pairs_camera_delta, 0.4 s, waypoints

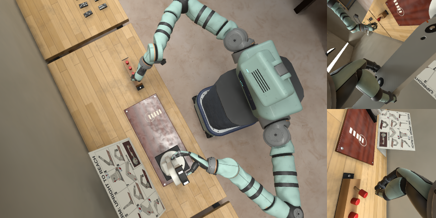R -145 -166 1162, -46 -6 88, -37 92 -13, 0, tips 12 35 103, 19 42 105, 3 41 105. L 58 231 919, -89 46 -7, 47 88 -13, 66, tips 13 0 104, 18 -79 106, 4 -79 105. Base. Camera 2055, 0 -14 -99

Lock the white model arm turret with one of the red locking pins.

R: position x=-1 y=-3 z=+3 rotation rx=-2.7 ry=+3.4 rz=-0.5 grip=+22 thumb thumb_x=+0 thumb_y=-18 thumb_z=+1 index index_x=+1 index_y=+17 index_z=+1 middle middle_x=-1 middle_y=+15 middle_z=+1 | L: position x=+1 y=+0 z=-1 rotation rx=+0.0 ry=-0.2 rz=-0.3 grip=-15 thumb thumb_x=-1 thumb_y=-37 thumb_z=-5 index index_x=-1 index_y=+23 index_z=-1 middle middle_x=+0 middle_y=+12 middle_z=-1 | base forward=+0 left=+1 turn_left=+0.0
